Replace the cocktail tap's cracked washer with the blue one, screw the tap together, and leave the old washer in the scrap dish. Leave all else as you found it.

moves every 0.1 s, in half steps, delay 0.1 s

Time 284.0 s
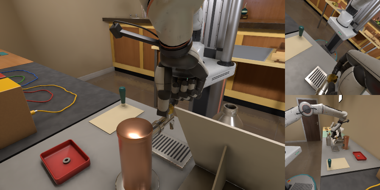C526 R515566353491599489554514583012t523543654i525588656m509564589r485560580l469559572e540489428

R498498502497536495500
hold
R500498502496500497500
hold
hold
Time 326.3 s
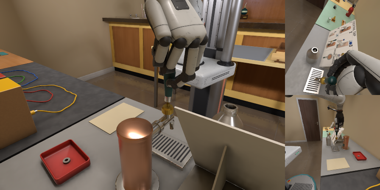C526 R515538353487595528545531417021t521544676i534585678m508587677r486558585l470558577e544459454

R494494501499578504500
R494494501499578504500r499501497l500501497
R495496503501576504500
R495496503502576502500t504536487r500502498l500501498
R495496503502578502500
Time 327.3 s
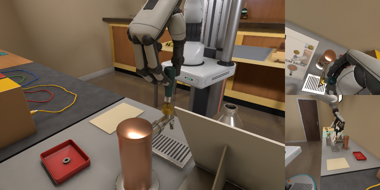C526 R514539354527595514418530452021t521543676i534585678m509586678r486560580l469560572e552452463

R498496510504602499500
R500496510504608499500
R500496510503614496500
R502496511503614496500
R504496509503614496500
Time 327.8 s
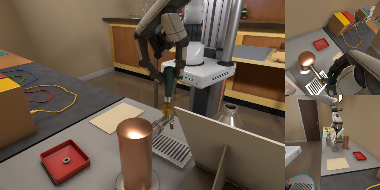C526 R514539354526595484416530546021t521543676i534585678m509586678r486560580l469560572e553456455

R504496509501614496500
R507496508499614496500
R507496506499614496500
R507496504497612495500
R506496501497606495500
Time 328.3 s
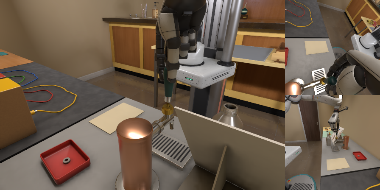C526 R515539354497595470502530595021t521543676i534585678m509586678r486560580l469560572e549466443

R506496501497598495500
R504496499496592497500
R504496501496572499500
R502496502494534499500
R499496504494508499500
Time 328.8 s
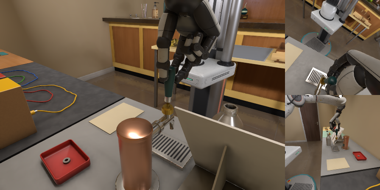C526 R515539354476595482571530564021t520543676i534585678m509586677r486560580l469560572e543472439

hold
hold
Rt503521494i498490497m500490496
R499496504498498502500t500502500i500499500m500499500
R499496504498496502500t500499500i500501500m500501500
R499496504498490502500t500499500i500502500m500502500
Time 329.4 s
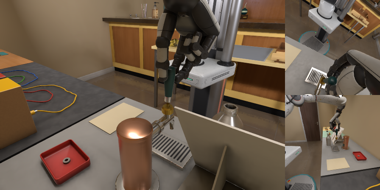C526 R515539354477595480572530563022t520542677i534585678m509586678r486560580l469560572e543471440

R497496504498460500500t500499500i500502500m500503500
R497496505500428500500t500498500i500502500m500503500
R495498505500412502500t501493500i500509500m500508500r500498503l500499502
R495500505500402502500i500510500m500510500r500497509l501497507
R493500505502396500500t501496500m500507500r500500507l501498505
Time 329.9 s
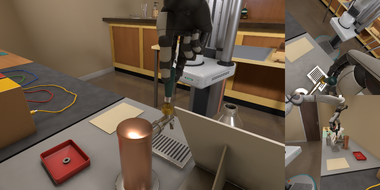C526 R515538354489595470535532588031t520538677i534590678m509592678r486560580l469559573e545469441

R493498503502388500500r500499504l502496505
R494498501502386502500r500500503l501498504
R494498499502384502500l501498504
R496498497502384502500r500500503
R499498496500384502500r500500503l500500502
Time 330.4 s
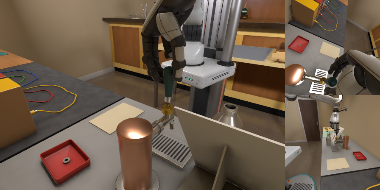C526 R514538354521595476440532573043t521534677i534598678m509599678r486558589l470555581e551461449

R499496496498384502500r500500503l500501502
R501496494498388502500r500500503
R503498495498392502500l500501502
R503498495498398502500
R503496496498406502500
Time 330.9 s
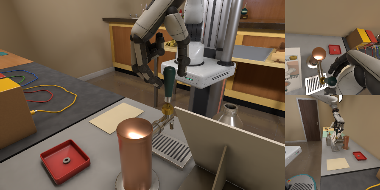C526 R514539354531595508407532480043t521534677i534598678m509599678r486558594l470555584e552454459

R505496497496412499500
R506498499496416499500
R504498499496420499500
R506498501498424500500
R506498501498424498500
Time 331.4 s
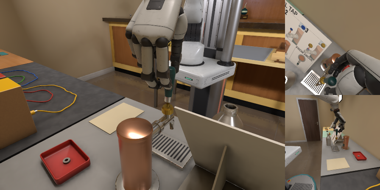C526 R515538353514595528453531417043t521534677i534598678m509599678r486558594l469556585e550453462

R508498502498424498500
R505498503498424498500
R507498506498422498500
R507500506500422498500
R507498506501420496500
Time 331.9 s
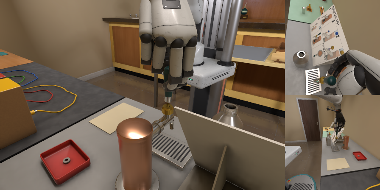C526 R515538353491595530522531408043t521534677i534598678m509599678r486558594l469556585e547455459

R505500505501418496500
R505500507500416498500
R506500509502414498500
R506498509502414498500
R504498509503414496500
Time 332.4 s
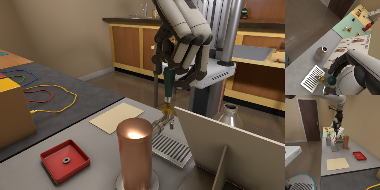C526 R515538354472595515581532451043t521534677i534598678m509599678r486558594l469556585e543461451

R502500511505416497500
R502500511504416499500
R503500507504440499500
hold
hold
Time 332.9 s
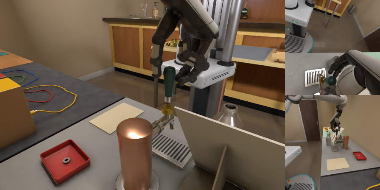C526 R515538354470595492593531520043t521534677i534598678m509599678r486558594l469556585e542467444

R502500502502500500500
hold
Rt500502500i500499500m500499500
Rt500506500i500495500m500495500
hold
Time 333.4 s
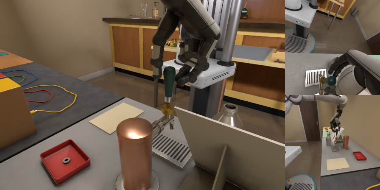C526 R515538354470595493592531522042t521535677i534598678m509599678r486558594l469556585e542469443

Rt500505500i500495500m500495500
Rt500505500i500495500m500495500
Ri500495500m500495500
Rt500499500i500495500m500495500
R501498504i500494500m500495500
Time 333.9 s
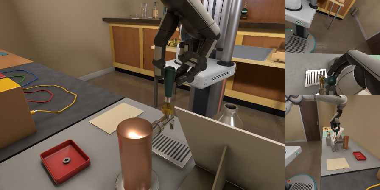C526 R515538354470595493592531522027t521542677i534590678m509590678r486558594l469556585e542469443

R501498504500502500500i499497500m500495500
R500498502500526500500i499500500m500495500
R498498498500562500500t501511497i499495498m500497498r500500499l501500499
R499496496498582500500t503525493i498488496m500491495r500500496l501500496
R496496497498586502500t504537487i497482493m499485492
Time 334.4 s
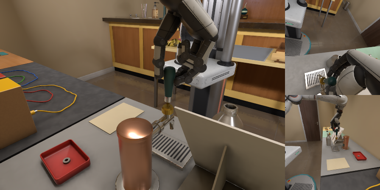C526 R516539354469595501595531501025t521540677i534586678m509586678r486558594l470556585e541468444

R496496497496586501500t504537487i497481493m499483492r500500496l501501496
R496496497496584501500m499482492r500500496l501501496
R496496499498584502500i497482494r500500496
R496496499497584504500t504535487r500501496l500501497
R494496499497582504500r499501496l500501497
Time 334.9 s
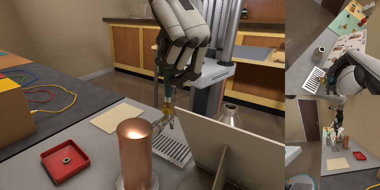C526 R515539353480595524565531431021t521543676i534584678m509587678r486557587l470557578e543460452

R494496501497580504500
R494496501499578504500r499501496l500501497
R493496503499580504500
R493496503501576504500r500501497l500501497
R495496503502576502500r500502498l500501498
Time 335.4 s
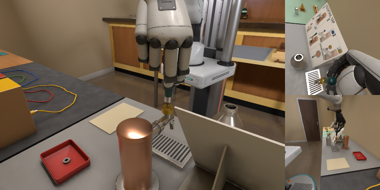C526 R515539353502595531498531405021t521543676i534584678m509586678r486559582l469558574e547454461

R495496505502576502500
R495496505502578502500
R495496505504580503500
R494496507504582501500
R496496507504588501500
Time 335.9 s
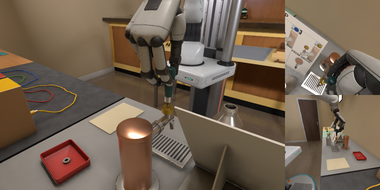C526 R514539353522595521434530432021t520543676i534584678m509586678r486560580l469559572e551452464

R496496509504592499500
R498496510504600499500
R500496510504608499500
R502496511505614497500
R502496511503614496500
